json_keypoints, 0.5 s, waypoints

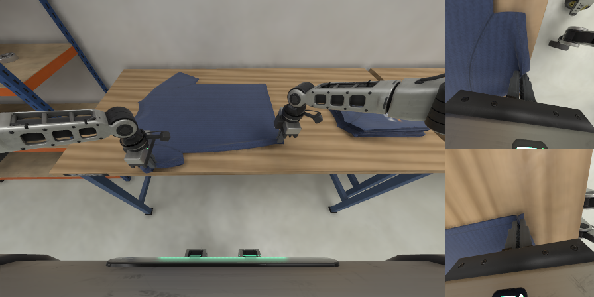R 510 -235 826, 0 0 -100, -100 0 0, 4. L 388 252 833, 0 -1 -100, -100 0 0, 4. Base. Head 0 54. Camera 113 0 1313, 58 0 -81, 0 -100 0
{"right": {"points": [509.6, -235.3, 946.5, 521.7, -235.1, 826.5, 498.1, -235.2, 826.4]}, "left": {"points": [388.2, 252.8, 952.6, 376.2, 252.0, 832.6, 400.4, 252.1, 832.7]}, "base": [0.0, 0.0, 0.000], "head": [0.000, 0.949]}

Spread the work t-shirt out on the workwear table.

{"right": {"points": [476.5, -234.2, 956.4, 486.0, -234.1, 836.4, 465.4, -234.2, 836.5]}, "left": {"points": [354.9, 253.2, 964.6, 341.4, 252.5, 844.6, 368.2, 252.6, 844.5]}, "base": [-0.2, 0.0, 0.000]}
